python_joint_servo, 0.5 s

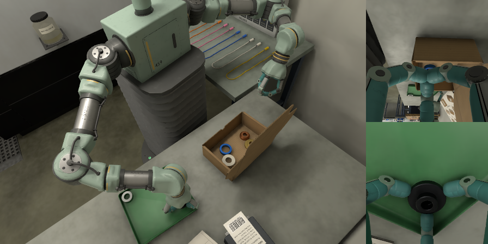R joints 74 53 -98 101 -128 85 122, 467 -311 3, 0 0 -100, 12 99 0, 45, tips 0 -31 133, 27 15 132, -25 15 132. L joints 65 61 -65 115 -108 90 52, 430 220 149, 0 -47 -88, 87 44 -23, 0, tips 0 7 132, 6 -3 133, -5 -3 133. Torso joints 360. Base. Camera 719 -405 869, -49 34 -80, 68 72 -12
right.servo_j([1.299, 0.932, -1.711, 1.754, -2.241, 1.484, 2.134])
right.gripper.move(0.045)
right.move_thumb(0.000, -0.031, 0.133)
right.move_index(0.027, 0.015, 0.132)
right.move_middle(-0.025, 0.015, 0.132)
left.servo_j([1.131, 1.070, -1.139, 2.001, -1.891, 1.565, 0.911])
left.gripper.move(0.000)
left.move_thumb(0.000, 0.007, 0.132)
left.move_index(0.006, -0.003, 0.133)
left.move_middle(-0.005, -0.003, 0.133)
torso.move(0.360)
base.move(0.000, 0.000, 0.000)

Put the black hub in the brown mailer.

right.servo_j([1.295, 0.932, -1.712, 1.754, -2.241, 1.481, 2.135])
right.gripper.move(0.025)
right.move_thumb(0.000, -0.010, 0.122)
right.move_index(-0.002, -0.001, 0.111)
right.move_middle(0.003, -0.002, 0.110)
left.move_thumb(0.000, -0.002, 0.125)
left.move_index(-0.008, 0.004, 0.122)
left.move_middle(0.009, 0.005, 0.122)
